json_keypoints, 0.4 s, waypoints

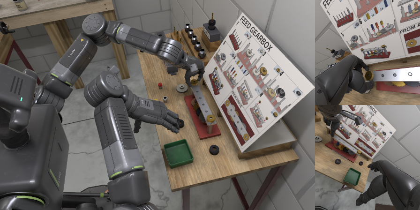R 437 10 211, 0 0 -100, 100 0 0, 96, tips 15 -12 123, 21 106 124, 4 106 125, -13 107 122, -28 104 102. L 625 278 112, -1 0 -100, -88 -48 0, 21, tips 15 -22 124, 15 -72 125, 7 -43 69, -10 -40 59, -22 -40 53. Base. Camera 440 -418 782, 2 67 -74, 98 -14 -10
{"right": {"points": [436.7, 10.3, 331.5, 378.5, 10.2, 211.5, 494.5, 10.2, 211.4], "thumb": [14.9, -11.9, 123.1], "index": [21.1, 105.6, 124.2], "middle": [3.9, 106.2, 125.3], "ring": [-12.6, 106.7, 121.6], "little": [-28.2, 104.4, 102.2]}, "left": {"points": [626.0, 277.5, 232.1, 607.5, 267.9, 112.2, 643.2, 287.5, 112.0], "thumb": [15.4, -22.0, 124.0], "index": [15.2, -72.3, 125.4], "middle": [6.6, -43.2, 68.6], "ring": [-10.0, -40.1, 59.3], "little": [-21.7, -40.1, 53.1]}, "base": [0.0, 0.0, 0.000]}

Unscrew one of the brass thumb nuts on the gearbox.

{"right": {"points": [436.7, 10.4, 330.3, 378.5, 10.2, 210.4, 494.5, 10.3, 210.2]}, "left": {"points": [625.6, 278.2, 230.3, 605.0, 283.2, 110.3, 645.7, 273.1, 110.2], "thumb": [15.5, -21.3, 124.0], "index": [15.2, -72.5, 125.5], "middle": [6.6, -43.1, 72.8], "ring": [-10.0, -40.2, 63.4], "little": [-20.3, -38.5, 58.2]}}
